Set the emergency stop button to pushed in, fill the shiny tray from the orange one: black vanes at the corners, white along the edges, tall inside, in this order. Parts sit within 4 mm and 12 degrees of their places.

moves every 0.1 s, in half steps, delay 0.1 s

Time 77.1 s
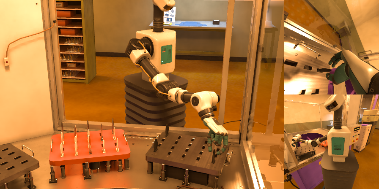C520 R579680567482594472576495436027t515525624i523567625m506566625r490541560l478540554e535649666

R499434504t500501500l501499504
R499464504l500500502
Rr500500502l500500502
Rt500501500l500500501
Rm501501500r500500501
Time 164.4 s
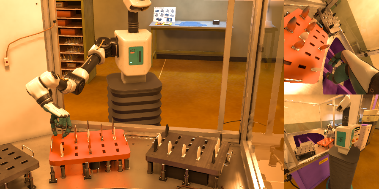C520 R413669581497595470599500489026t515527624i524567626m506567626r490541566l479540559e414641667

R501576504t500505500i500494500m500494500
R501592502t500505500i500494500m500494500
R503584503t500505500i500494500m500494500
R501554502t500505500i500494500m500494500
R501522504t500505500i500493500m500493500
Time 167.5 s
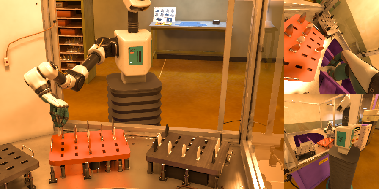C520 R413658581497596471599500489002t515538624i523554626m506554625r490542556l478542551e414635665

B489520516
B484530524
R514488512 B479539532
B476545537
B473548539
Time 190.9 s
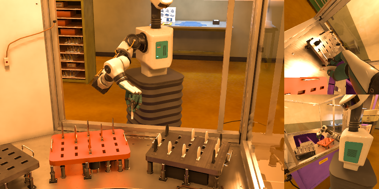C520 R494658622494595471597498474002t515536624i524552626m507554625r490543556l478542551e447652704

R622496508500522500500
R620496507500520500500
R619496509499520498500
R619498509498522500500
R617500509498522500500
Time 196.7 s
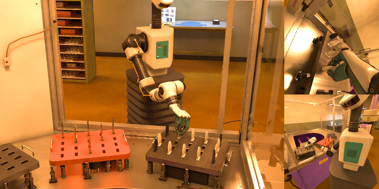C520 R548690624484594470580495440002t515536624i524552626m507553625r490543556l478542551e515674720

R502496500t501500500i500499500m500500501
R504494501t500498500i500502500m500502500
R504490501t500496500i500504500m501504500
R502476500t500490500i501517500m500513499r500499502l500499501
R501456502t500489500i500517500r500497503l500498505
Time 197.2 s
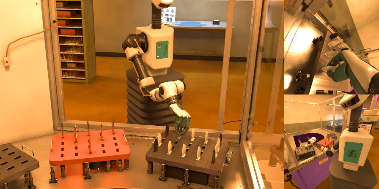C520 R548689623484594471580495440006t515534624i524554626m507555625r490543556l478542551e516674720

R501426502t500493500i499510499r500498506l500499503
R501408504t500499500r500499504l501498505
R501412502r500500503l501499504
R501436504i500499500r500500502
R501466502r500500502
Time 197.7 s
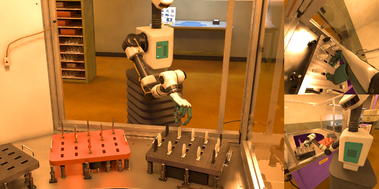C520 R548673623484594470580495440027t515525624i524568625m507567625r490540562l479539557e519669715

Rr500500502l500500502
Rr500500502l500500501
Rr500500502
R501496504r500500502
B499498495
B495491483
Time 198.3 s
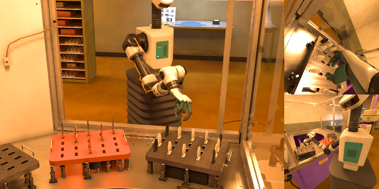C520 R548669623484594471580495440026t515526624i524567625m507567625r490540565l479539559e519667713

B490484470
B489483467
B493489478
hold
hold
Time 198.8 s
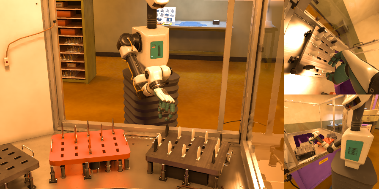C520 R526669623482594472574494433026t515526624i524567625m507567625r490540566l479539559e506667715

hold
hold
hold
hold
hold
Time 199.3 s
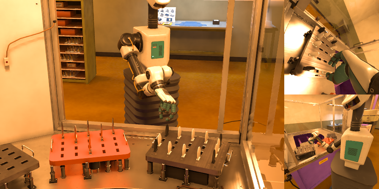C520 R529669623481594472574495433026t515526624i524567625m507567625r490540566l479539559e507667715

hold
hold
hold
R499496504
R478496505500496500500
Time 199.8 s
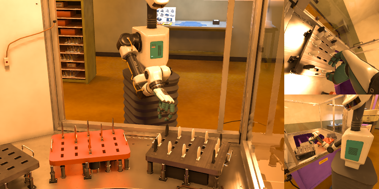C520 R528669623481594472574495433026t515526624i524567625m507567625r490540566l479539559e506667715

R453496505500492500500
R420496505502488500500
R393496506502484500500
R379496507502480500500
R376498508502478500500
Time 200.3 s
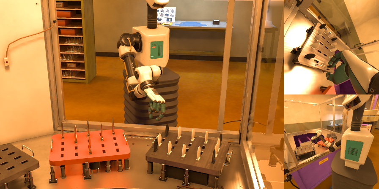C520 R514669623483594471579496439026t515526624i524567625m507567625r490540566l479539559e492670712

R376496508502478500500
R378496509502480500500
R378494509502480500500
R378496509502480500500
R376496508502478500500
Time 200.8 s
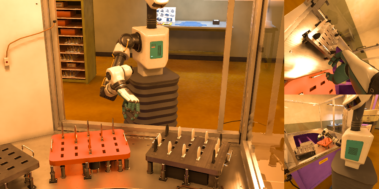C520 R484669624487595470589497454026t515526624i524567625m507567625r490540566l479539559e451666712

R377496506502478500500
R379496507502480500500
R381496507502480500500
R379496507502480500500
R379494507502480500500
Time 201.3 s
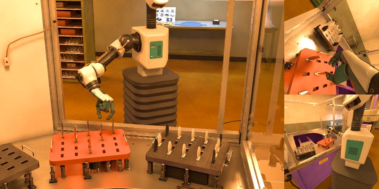C520 R453670625492595470596499470026t515526624i524567625m507567625r490540566l479539559e420646719

R379496507504480501500
R385496506504480501500
R406498505502484500500
R435498506502488500500
R467498506501494502500
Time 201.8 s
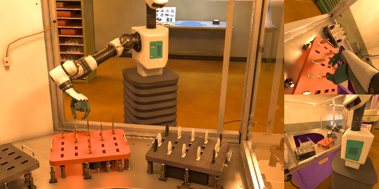C520 R424669626497595470599499486026t515526624i524567625m507567625r490540566l479539559e416636717

hold
hold
hold
R503514505t500504500i500496500m500496500
R503534505
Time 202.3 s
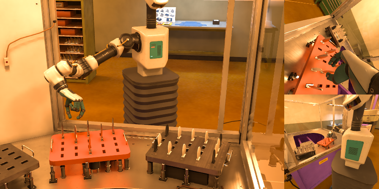C520 R420669626497596471599500489026t515526624i524567625m507567625r490540566l479539559e417635716

R503562505i500496500
R501576504t500503500i500496500m500496500
R501568504t500503500i500496500m500496500
R503544503i500496500m500496500
R503518503t500503500i500495500m500496500
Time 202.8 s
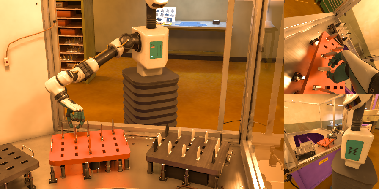C520 R420684627497596471599500489015t515531624i524561625m507561625r490540566l479539559e419640716

Rt500503500i500495500m500496500
Rt500503500i500495500m500496500
Rt499503500i500495500m500496500
Rt499503500i500495500m500496500
Rt500504500m500496500
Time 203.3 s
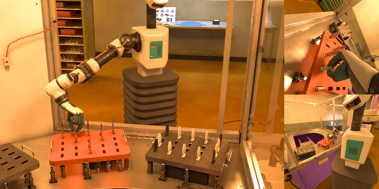C520 R420687627497596471599500489005t515535624i524554626m507555625r490540566l479539559e420641716

Rt500502499i499498499m500499499
Rt501508497i498497498m499498498r500500498l500500499
Rt502513495i498494497m499496497r500500497l501500497
Rt502514495m499495497
R503490505i498493497r500500497
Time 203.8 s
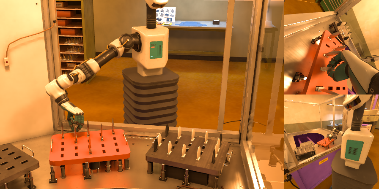C520 R420687627497596471599500489002t515537624i524553625m506554624r490540565l479539558e420641716

R503482505t501512496r500500497l501500498
R503464505m500495498l500500498
R503446503r500500497l500500498
R503416503r500500497l500500498
R505394503
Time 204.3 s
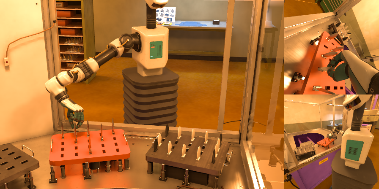C520 R420681627497596471599500489001t515537623i523553625m506554624r490540561l479539555e418639717

R518380502500502500500r500501497l500501498
R539388502500504500500
R572418500498510500500
R602450497499514498500r499501499l500501499
R619478495500516498500
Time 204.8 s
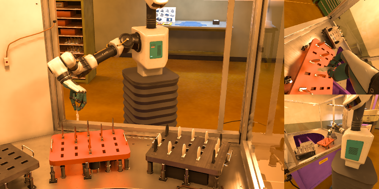C520 R427657626496595470599500486001t515537623i523552625m506554625r491541557l479540552e416633716

R623490494500514498500
R624496492499514498500r500502499l500501499
R624498492499516498500
R624498492499516498500
R626496492498516500500
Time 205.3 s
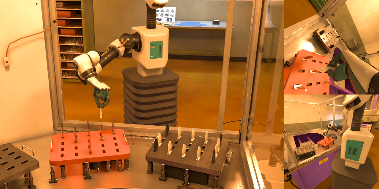C520 R456655624493596471596499473001t515537623i523552625m506554625r490543556l478542551e426644712

R623496494498516500500
R625496494498516500500
R623496494498516500500
R623496494498516500500
R623496494499516498500
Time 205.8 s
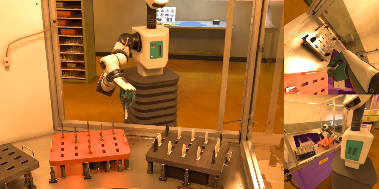C520 R486655622490595471592497460001t515537623i523552625m506554625r490543556l478542551e456658703

R621496495500516500500
R621496493500516500500
R619504495498516500500
R602528495498514500500
R581554498498512500500
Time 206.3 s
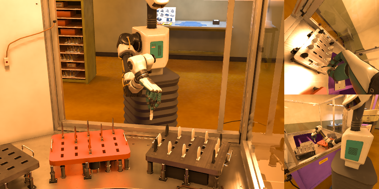C520 R516655620488595473585496448001t515537623i523552625m506554625r490543556l478542551e492660703

R549578500
R522588501
R504578501
R501560502
R501530504
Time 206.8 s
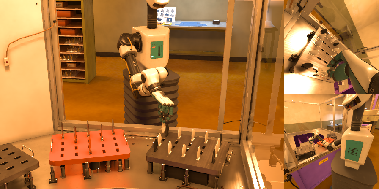C520 R527673619486595473582496443001t515537623i523552625m506554625r490543556l478542551e501666711

hold
hold
R501496502
hold
R501498502500504500500
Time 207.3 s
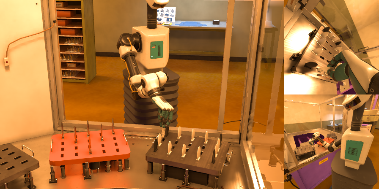C520 R527678619487595473582495443001t515537623i523552625m506554625r490543556l478542551e500667713

R502500500498508500500t500511496i499494498m499494497
R504504501498514500500
R504506501498516500500
R504508499498512500500
R502510499
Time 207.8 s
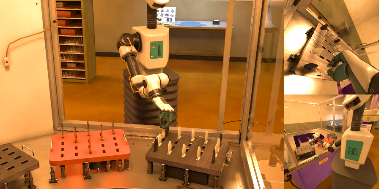C520 R528679619485595473577495436001t514537623i523553625m506554625r490543556l478542551e502668714

R500510498
R500510498
R500506498
R502504500
R501502502
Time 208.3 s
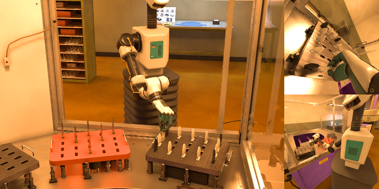C520 R528682617484595473576494435001t514537623i523553625m505554625r490543556l478542551e502669715

hold
hold
hold
R501506504
R501516504
R501518504
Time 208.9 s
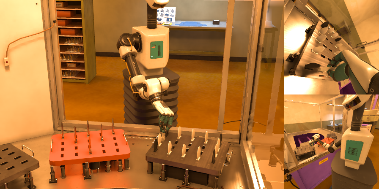C520 R528684617484595473576494435001t514537623i523553625m505554625r490543556l478542551e502669715

R501512502
hold
hold
hold
Rt501506499i499497499m500497499
R504496501t499500500i500499500m500499500
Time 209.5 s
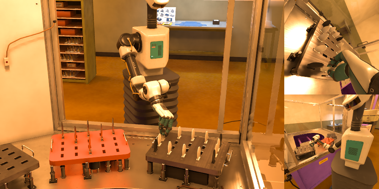C520 R528687617484595473576494435001t514537623i523552625m505554625r490543556l478542551e501670716

Rt500498500i500502500m500502500
R504490501t500496500i500504500m500504500
R504476501t500490500i501514500m500513500r500499502l500499501
R501454502t501489500i500514500r500496504l501497503
R492426506500498500500t501494500i500510500r500499505l500499504
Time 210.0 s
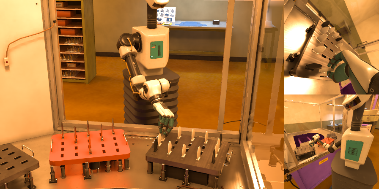C520 R528684617484595473576494435016t514530624i524561626m506562625r490542557l478541551e502669715

R475408510500494500500m501503500r500499503l500499503
R441424520501484502500r500501505l501499506
R410458529501476502500
R390486534501470502500
R384494537503468503500r500500502
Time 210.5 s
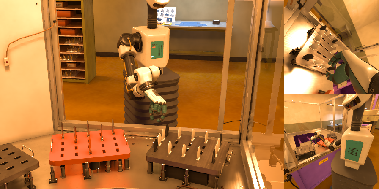C520 R516669621486595471583495445026t515526624i523567625m507567625r490541564l479539559e494667710

R385496537503468503500
R387498538503468503500r500499501
R389498538503468503500r500499501
R387498538503468503500
R387498538504468501500
